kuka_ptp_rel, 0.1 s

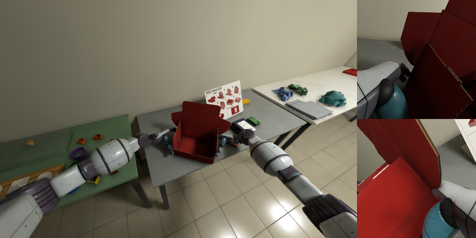R joints 40 40 -33 71 114 -69 -10, 636 -216 821, -50 76 -41, 86 48 -16, 119, tips 17 -10 152, 30 161 129, 6 161 132. L joints 50 40 -60 92 80 -25 33, 674 8 830, -17 -78 -60, -98 18 4, 119, tips 18 43 132, 29 -156 136, 6 -152 140. Torso joints 532. Base. Head 0 42. Camera 157 0 1516, 74 0 -67, 0 -100 0

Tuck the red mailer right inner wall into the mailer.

L: PTP_REL {A1 0.16, A2 0.10, A3 -0.04, A4 -0.05, A5 0.58, A6 -0.28, A7 -0.61}
